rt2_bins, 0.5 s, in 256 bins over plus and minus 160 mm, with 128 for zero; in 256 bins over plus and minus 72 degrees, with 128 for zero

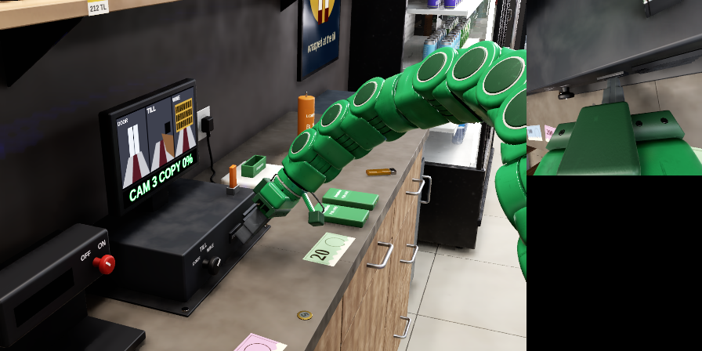R 760 209 950, 21 62 -75, 65 -66 -37, 0. Camera -253 588 1487, 86 -36 -36, -38 -92 0

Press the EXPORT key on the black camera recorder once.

0 106 111 155 124 120 127 130
